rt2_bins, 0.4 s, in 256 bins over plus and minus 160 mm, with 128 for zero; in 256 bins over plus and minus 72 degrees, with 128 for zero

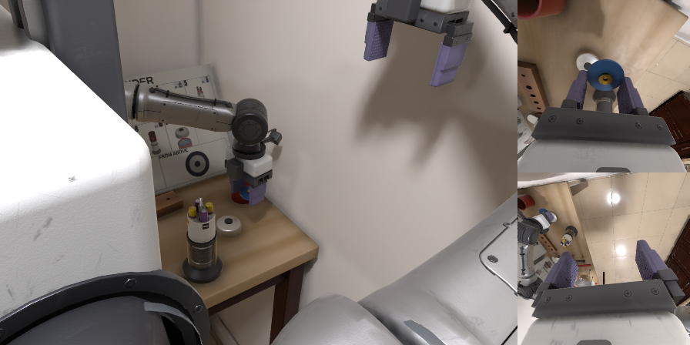R 527 39 508, 0 0 -100, 0 -100 0, 94. L 515 351 118, 1 0 -100, 10 -99 0, 49. Base. Camera 29 -279 692, 53 65 -55, 79 -61 5

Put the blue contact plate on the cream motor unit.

0 128 128 128 128 128 128 0 68 111 180 128 128 128 148 128 128 128
